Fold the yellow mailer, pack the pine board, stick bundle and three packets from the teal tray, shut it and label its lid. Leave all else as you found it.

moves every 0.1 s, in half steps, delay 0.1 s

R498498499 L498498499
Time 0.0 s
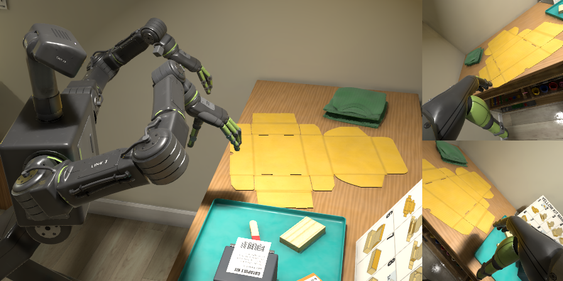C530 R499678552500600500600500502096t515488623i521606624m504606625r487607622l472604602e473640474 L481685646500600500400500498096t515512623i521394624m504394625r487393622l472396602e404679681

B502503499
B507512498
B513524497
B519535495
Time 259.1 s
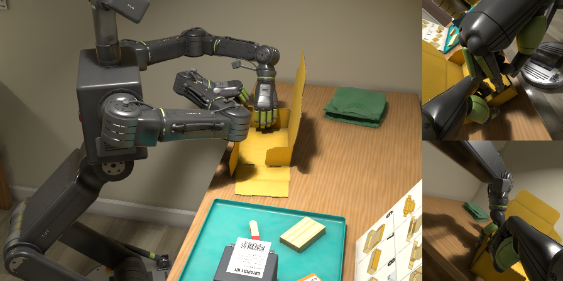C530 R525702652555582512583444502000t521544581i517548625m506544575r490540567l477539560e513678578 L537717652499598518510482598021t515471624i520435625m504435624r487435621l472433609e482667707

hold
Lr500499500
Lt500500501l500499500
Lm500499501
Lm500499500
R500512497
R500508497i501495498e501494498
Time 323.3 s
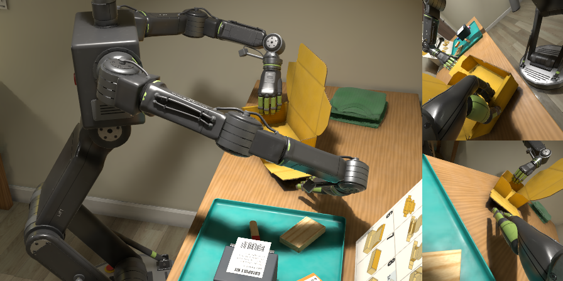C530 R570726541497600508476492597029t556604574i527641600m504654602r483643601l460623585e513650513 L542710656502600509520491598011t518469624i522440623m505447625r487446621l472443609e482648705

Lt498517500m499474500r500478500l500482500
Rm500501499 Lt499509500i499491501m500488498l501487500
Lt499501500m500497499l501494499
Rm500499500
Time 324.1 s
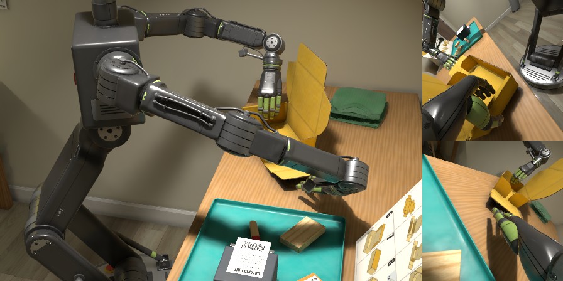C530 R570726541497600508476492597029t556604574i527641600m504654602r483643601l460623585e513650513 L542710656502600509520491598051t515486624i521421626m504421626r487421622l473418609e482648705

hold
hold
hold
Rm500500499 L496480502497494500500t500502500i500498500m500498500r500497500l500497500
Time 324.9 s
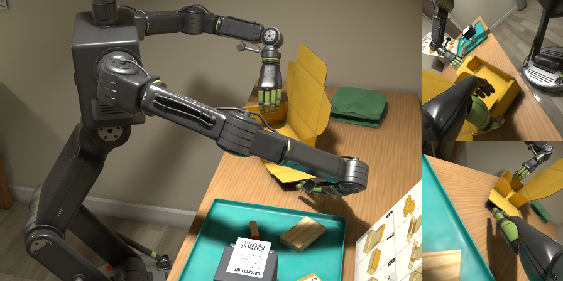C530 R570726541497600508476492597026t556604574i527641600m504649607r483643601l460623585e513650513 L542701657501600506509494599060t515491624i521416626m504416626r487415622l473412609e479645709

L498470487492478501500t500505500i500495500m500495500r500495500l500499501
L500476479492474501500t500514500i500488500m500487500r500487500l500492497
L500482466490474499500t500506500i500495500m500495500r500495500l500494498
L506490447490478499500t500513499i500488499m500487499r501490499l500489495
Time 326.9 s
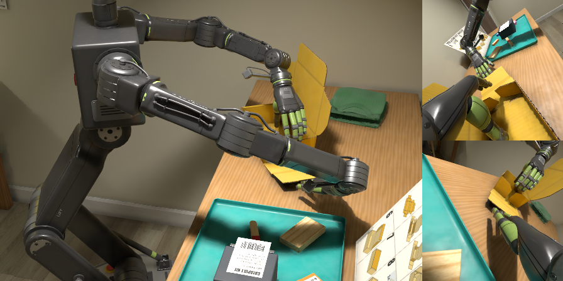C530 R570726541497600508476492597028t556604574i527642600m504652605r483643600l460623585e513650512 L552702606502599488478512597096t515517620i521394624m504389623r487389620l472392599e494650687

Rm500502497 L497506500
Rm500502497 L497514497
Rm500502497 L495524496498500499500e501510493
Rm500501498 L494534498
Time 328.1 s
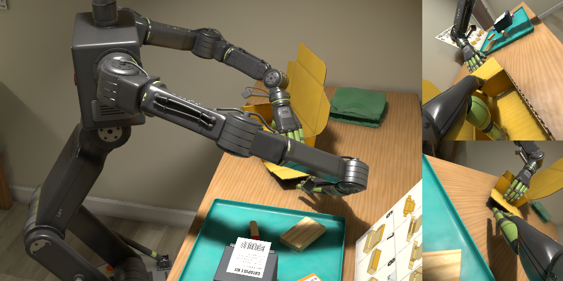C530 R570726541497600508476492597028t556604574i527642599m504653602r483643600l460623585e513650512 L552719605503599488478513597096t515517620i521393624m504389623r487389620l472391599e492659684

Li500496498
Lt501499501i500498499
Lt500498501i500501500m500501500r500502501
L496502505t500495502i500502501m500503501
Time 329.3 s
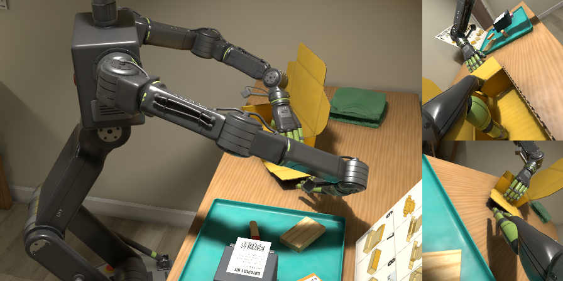C530 R570726541497600508476492597029t556604574i527642599m504653602r483643600l460623585e513650513 L551718606503599488478512597096t515511623i521400626m504395625r487396622l472391599e492659685

L496502507t500490503i500504500m500507500r500504500
Lt500490503i500504500
L495504506t500492502i500504500r500503500
L495504506t500493502r500502500
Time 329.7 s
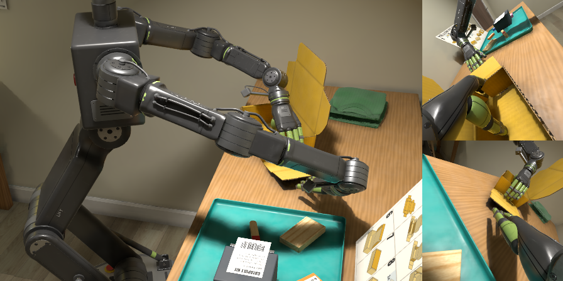C530 R570726541497600508476492597029t556604574i527642599m504653602r483643600l460623585e513650513 L551718607503599488478512597088t515506625i521405626m504401625r487400622l472391599e491659686

L495504506i500503500m500501500r500503500
L495504506t500494501
L495504506i500502500r500503500
L495506506
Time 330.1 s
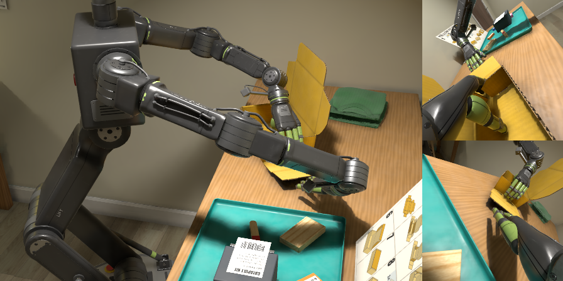C530 R570726541497600508476492597029t556604574i527642599m504653602r483643600l460623585e513650513 L551718608503599488478512597084t515503625i521408626m504402625r487403622l472391599e491659686

L495506506i500501500m500501500r500504500
L495506506t500496501
L495506509i500501500r500504500
L495508509t500496500m500501500
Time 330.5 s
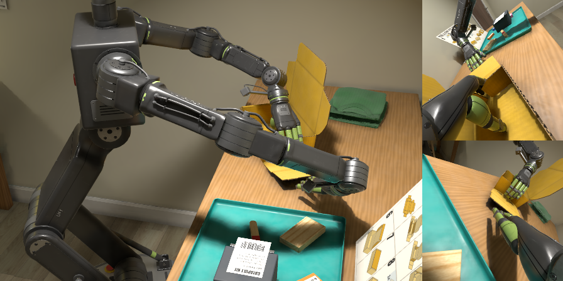C530 R570726541497600508476492597029t556604574i527642599m504653602r483643600l460623585e513650513 L551718609503599488478512597081t515501626i521408626m504403625r488407622l472391599e491659687

L495508509
hold
L496508507496500499500t500498500i500502500m500501500r500501500
Lt500498500m500502500r500502500
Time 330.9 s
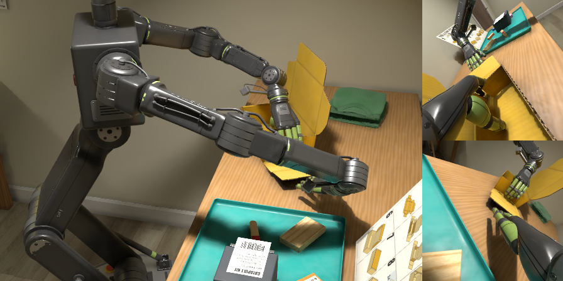C530 R570726541497600508476492597029t556604574i527642599m504653602r483643600l460623585e513650513 L551718609503599488478512597078t515499625i521409626m504404625r488409622l472391599e490659687

Rm500501499 Lt500498500
Lt500498500i500502500m500502500
Rm500501498 Lt500497500r500502500
R496496502m500501498 L495508503m500502500
R489494501503502500500 Lt500496500i500502500r500502500
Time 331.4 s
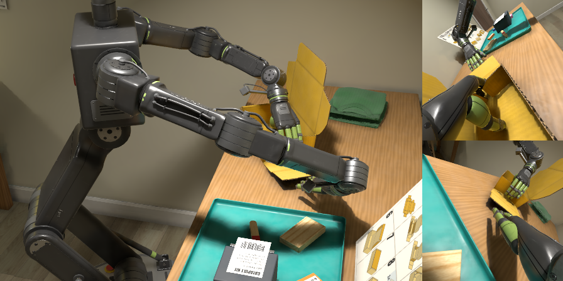C530 R569726541497600508476492597029t556604574i527642599m504654601r483643600l460623585e513650512 L551718610503599487478513597074t515498625i521411626m504406625r488411622l472391599e490659688

R480490501m501500500e491482474 Lm500502500
R476486503504502501500m500499501 Lt500496500i500502500r500502500
R476484503506504502500 Lt500495500i500502500m500502500
R482480506507504501500 Lr500502500
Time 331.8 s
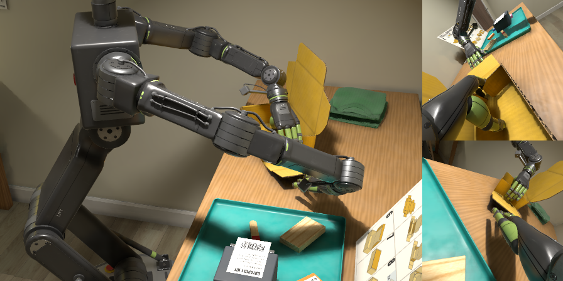C530 R565724541497599511479488597028t556604574i527642599m504653602r483643600l460623585e510646506 L551718610503599487478513597072t515497625i521413626m504408625r488413622l472391599e490659688

R488476508507502501500 Lt500494500i500502500m500502500r500502500
R494470513509500502500m501500500 Lm500502500
R497464521509498502500 Li500502499r500502500
R498462527509498502500 Lt500493500i500503499m500502500r500502500
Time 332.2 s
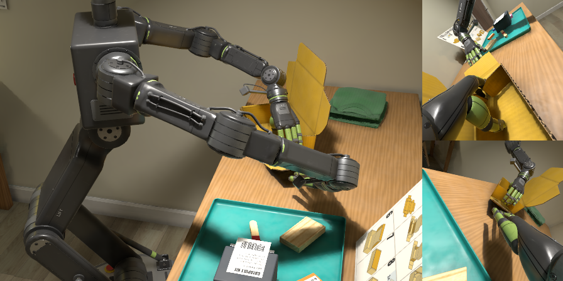C530 R564718544496598517479482596028t556604574i527642599m505652603r483643600l460623585e508643503 L551718610503599487478513597069t515497625i520415626m504410625r488415622l472391599e490659688

R495464533511498502500 Lt500492500m500502500r500502500
R491468535516500503500m499501499 Li500502500m500503500r500503500
R490470536516500503500m499501499 Lt500491500i500503500m500503500
R490478536513500503500 Lt500492500r500503500
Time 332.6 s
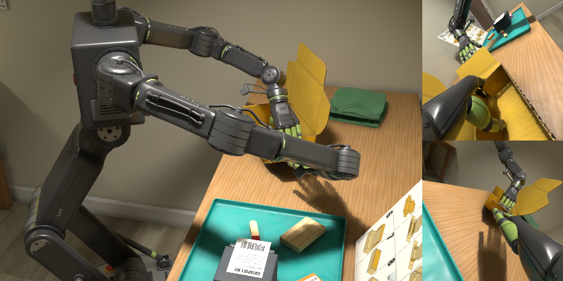C530 R563712551494596526479474594028t556604574i527642599m505651604r483643600l460623585e508642502 L551718610503599487478513597066t515496624i520418625m504413625r488418622l472391599e490659688

R491484538513500503500m499502498 Lt500494500
R491488535513500503500 Lm500501500r500503500
R491492532511500502500m499503497 Lt500496500m500501500
R493494526509500502500m499503496
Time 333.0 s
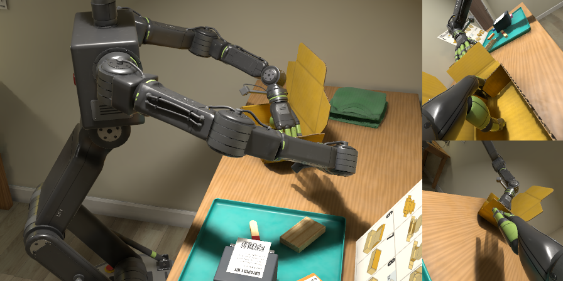C530 R561708559492593536480464591028t556604574i527642599m504652603r483643600l460623585e508644502 L551718610503599487478513597062t515494624i520420625m504415625r488421622l472391599e490659688

R495494522509500502500m499503496 Lt500497500m500501500
R494496519507500501500 Lr500501500
R494498519504500501500m500502498
Rm500501499
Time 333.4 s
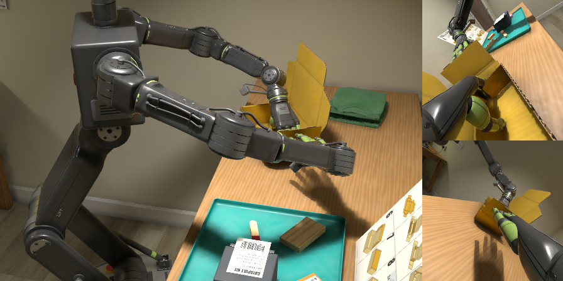C530 R561708564491591540480459589029t556604574i527642599m504654601r483643600l460623585e508645503 L551718610503599487478513597062t515494624i520420625m504416625r488422622l472391599e490659688

Li501500500r500501500
Rm500501500
hold
Ri500502498m500499501r500501498
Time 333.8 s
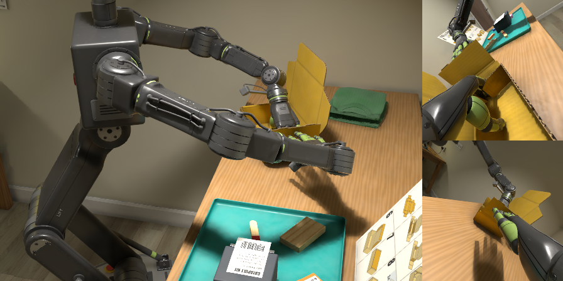C530 R561708564490591540480458589029t556604574i527642599m504654601r483643600l460623585e509645503 L551718610503599487478513597062t515494624i521420625m504416625r488422622l472391599e490659688

Rt514491503i499499501m500500499
Rt529464517i497497503m500495504r501500500
R497496503500500500500t523430533i496490507m500485508r502495502l503501500
Rt489404538i496489507m500480507r503493502l506501499
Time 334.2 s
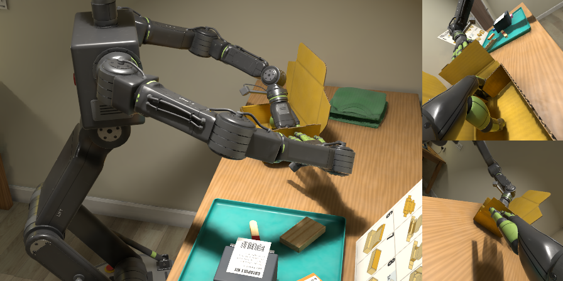C530 R561708564490591541480458589055t582572591i524638603m504647606r484641603l461623585e509645503 L551718610503599487478513597062t515494624i521420625m504416625r488422622l472391599e490659688

Rt443398521i497492504m500483502r504490503l508502499
Rt437426502m500491499r502498498l506501499
Rt457461491m500498498r501499499
Rt481485491m500500498r500499499
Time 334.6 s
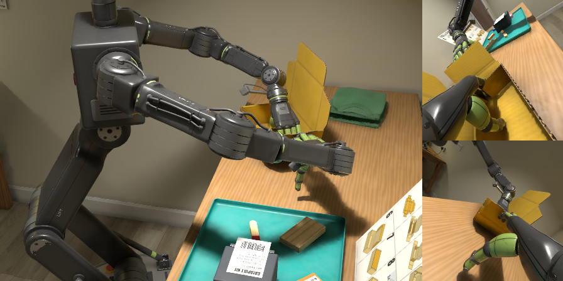C530 R560708564490591541480458589096t522470613i521630607m504629609r487633604l468625584e509645503 L551718610503599487478513597062t515494624i521420625m504416625r488422622l472391599e490659688

Rt493494494
Rt495497496
Rt498498498 L496504499496500499500t500498500i500499500m500499500r500499500l500502501
Rm500502499 L496502499491500498500i500497500r500496500l500508505
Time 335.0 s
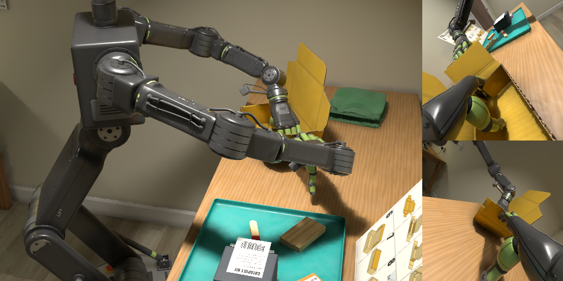C530 R561708564490591541480458589096t515464607i521630607m504629608r487631604l469625583e509645503 L551718610503599487478514597062t515495624i521420625m504415625r488422622l472392600e490659688

L496500499486500498500t500505501i500488501m500492500r500486500
L495498496481500497500t500502501i500492501m500495500r500491500l500513507
R497498500m499502499 L496496499478498495500t500508501i500487500m500489500r500485500l499500501e484524510
L494494500477498493500t501504500i500495499m500497500r500495500l501506503
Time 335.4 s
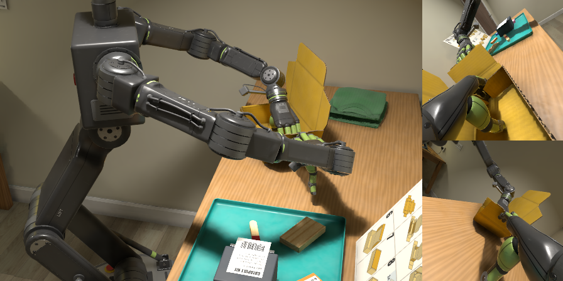C530 R561708564490591541480458589096t515464607i521630607m504630608r487631604l469625583e509645503 L551717609505597477478523595076t514500624i521410626m504410625r488411622l472402606e487663690

Rm500501500 L494494500474500493500t501510499i500490500m500490500r500489500l500496498
Rm500501500 L496492502473500495500i500496500m500496500r500496500l501500500
L496492505473500495500t502511497i500495500m500490500r500490500l500494497
L495492506474500493500t502507498m500496500r500496500l500496498
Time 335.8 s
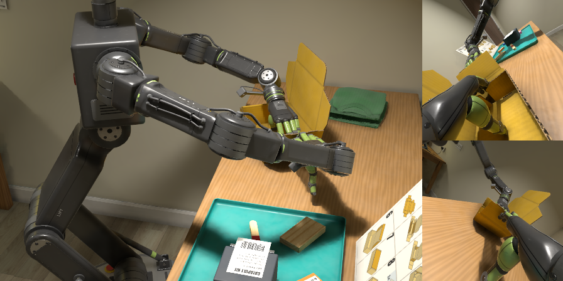C530 R560708564490591541480458589096t515464607i521630607m504631607r487631604l469625583e508645503 L551714608509591460479541589093t514508624i521400626m504401626r488400622l472401605e482670692

Rm500500501 L493492505476500495500t502511496i500491497m500493499r500492499l500495497
L495494503478500495500i500493497r500496499l500496498
L497494503483500496500t503511496i500493497m500495498r500495498l499494496
L496496505484500497500
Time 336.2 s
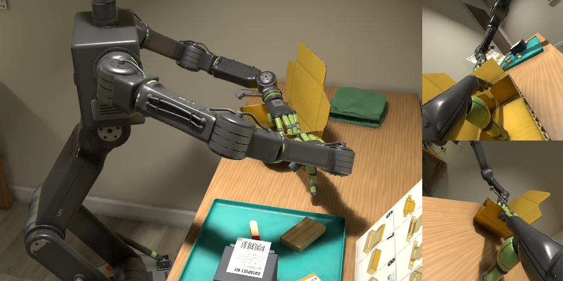C530 R560708564490591541480458589096t515464607i521630607m504631609r487631604l469625583e508645503 L551711608513583445482556581096t515517621i521396625m504393624r488392621l472395602e478676691

L497498503489500498500i500494497l500498498
Lt501504498m500499500
Rm500500499
Lt500501499i500496498
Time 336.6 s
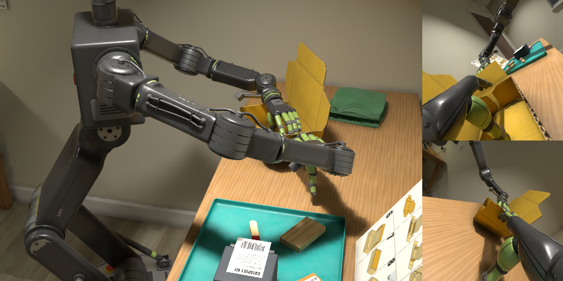C530 R560708564490591541480458589096t515464607i521630607m504631609r487631604l469625583e508645503 L551710608514580442482560578096t516520620i521395624m504391624r488390620l472393600e477677691

Rm500500499
L495498506500500500500t500499500
L492486512503500500500t500498501i500497499m500501501l500500501
L493478520506500502500t500498501l500501501
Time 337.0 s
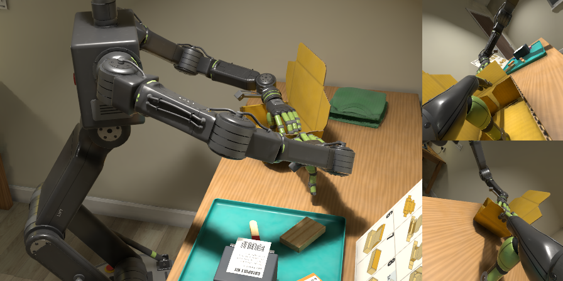C530 R561708564490591541480458589096t515464607i521630607m504630608r487631604l469625583e508645503 L550710609513581443482559579096t516519620i521395624m504391624r488390620l472393600e477676692

L492482528510500504500t499497501i500498499r500501501
L487488536514500502500t499496501i500502500m500501500r500502501l500502501e501468533
L485490548519500503500t499492502i500505502m500503500r500503501l500502501
L483494554523500507500t500497501i500499500m500501500r500502501
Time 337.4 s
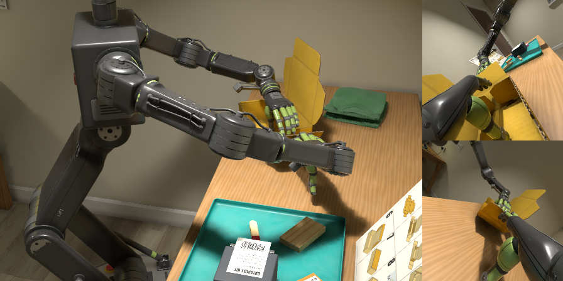C530 R561708564490591541480458589096t515464607i521630607m504630608r487631604l469625583e508645503 L549708616512586451481551584096t515515621i521394624m504392625r488392621l472394601e477669700

L484498555526500507500t500494502i500502501m500503501r500504501l500504503
L487506555529500506500t500488503i500506502m500504501r500501500l500501501
L487516552532500509500t500478503i500512503m500507501r500501500
L488524545530500508500t500500501i500501500m500501500
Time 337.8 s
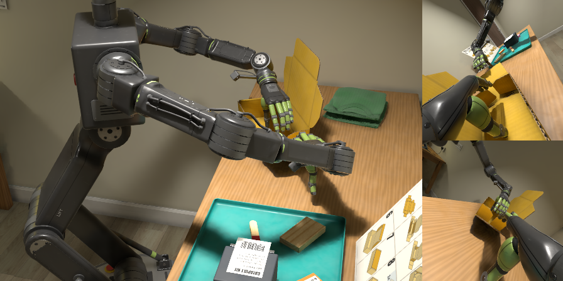C530 R560708564490591541480458589096t515464607i521630607m504630608r487631604l469625583e508645503 L546709629507595470478531593092t515505624i521399626m504396625r488395622l472397603e476661706

L487526536529500506500t500510499i500495499e510470504
L491528526526500507500
L494530519522500505500
L495532512517500504500
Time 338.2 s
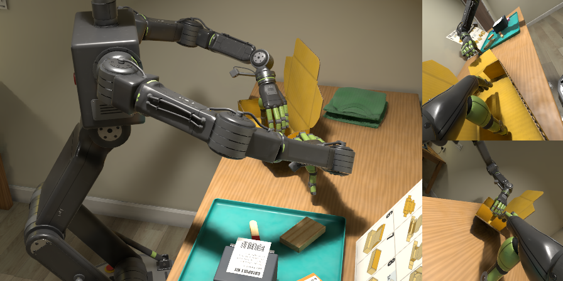C530 R560708564490591541480458589096t515464607i521630607m504630608r487631604l469625583e508645503 L543717637501600492477508597096t515510624i521398625m504396625r488395622l473398604e478657706

L498528509514500502500
L499520504510500501500
hold
hold
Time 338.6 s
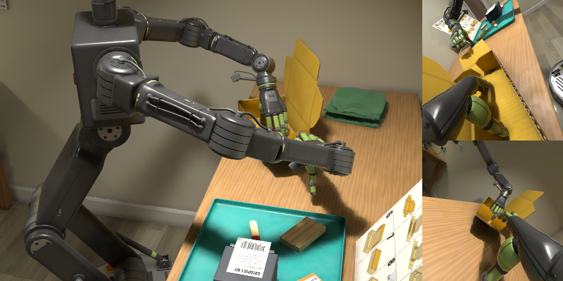C530 R560708564490591541480458589096t515464607i521630607m504630608r487631604l469625583e508645503 L544720638501600499477502597096t516510624i521398625m505396625r488395622l473398604e480656704

L497512503503500503500m499500501
hold
R499498502
Rt507504503i500501500m500500501 Lt499501500
Rt536526510i502505497m500502501r500501500
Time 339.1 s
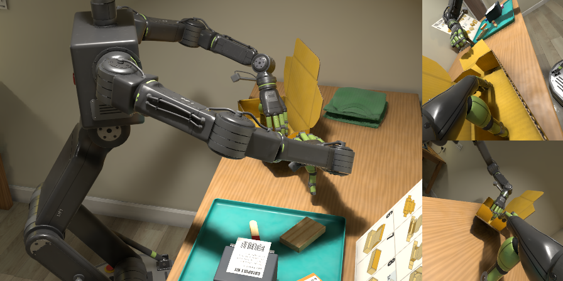C530 R560708564490591541480458589096t516464607i521630607m504631608r487631604l469625583e509645504 L544720638501600498477502597096t516510624i521398625m505396624r488395622l473398604e480656704

Rt561559504i504509494m500513500r499502500l498500501 Lm498499502
Rt560589485i505510492m500519496r497509497l495499501
Rt525602464m501516495r496509496l493498502 Lt498501500
Rt484587462i502504496m501507497r496510494l493500499 L496512502
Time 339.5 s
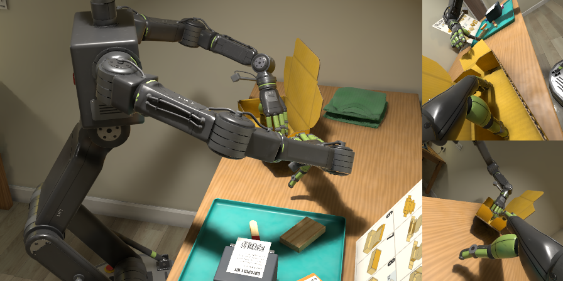C530 R560708564490591541480458589079t587551598i526641599m504649605r484639601l465622587e509645504 L544720638501600498477502597096t515511624i521398625m505396625r488395622l473398604e480656704

Rt472553474i501503498l495501498
Rt478522491m500502499 Lm498500501
Rt488506500m500502498 Lm497500501
R500498494i500500499l499502497
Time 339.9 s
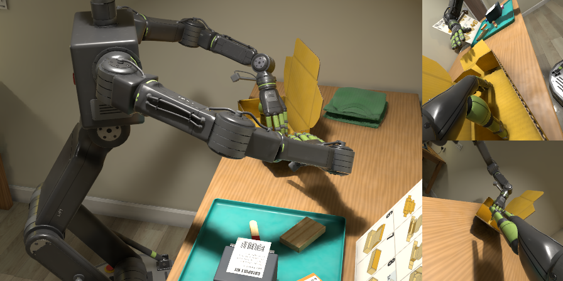C530 R560708564490591541480458589030t559603573i527644597m505653603r482645597l461622587e509645504 L544720638501600498477502597096t514511623i521398625m504396626r488395622l473398604e480656704

R497500485498502499500t496501501i500501498 Lt501499500
R497500476496502499500
R498500472496502499500i500501498
R498502472496502499500 Lt501499501
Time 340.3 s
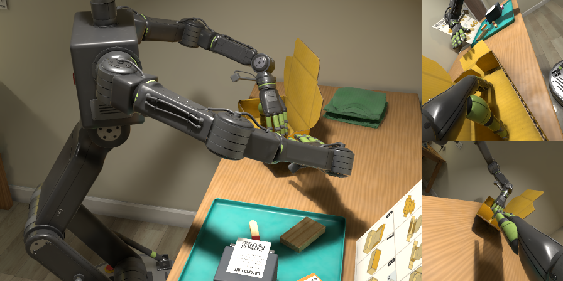C530 R560708560491592539481460590028t555604574i527642599m505653602r482645597l460622587e507644501 L543720638501600498477502597096t514511623i521398625m504396626r488395622l473398603e480656704

R496506470494502498500i500502497
R498506469493502499500i500502497
R499508467491504498500 Lm498499500
R501518469487502497500
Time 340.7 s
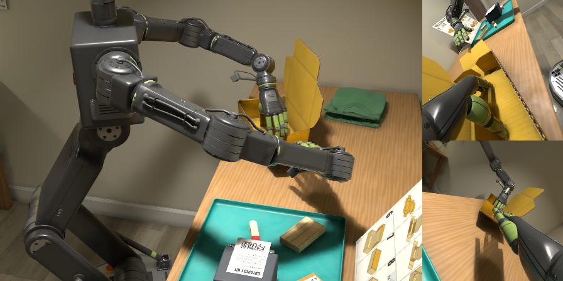C530 R560710552494594534482465592028t555604574i526641600m505653602r482645597l460622587e505644498 L543720638501600498477502597096t515511623i521398625m504396625r488395622l473398603e480656704

R503530469484500497500
R503538487481500497500
R499542510478500495500
R492528530483500496500e509488511 Lm497500501
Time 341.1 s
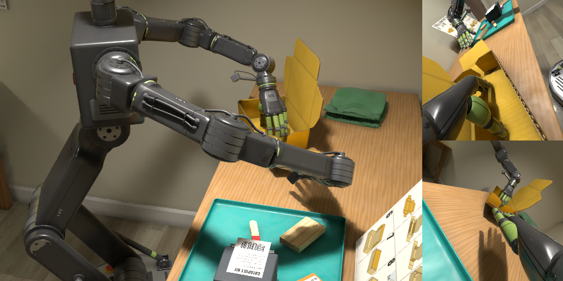C530 R561719549496598520482479596028t555604574i526641601m505653602r482645597l460622587e506644500 L543720638501600498477502597096t515511623i521398625m504395625r488395622l473398603e480656704

R488508545491500498500
R489492546
R489484541504500501500
R493478533511500502500
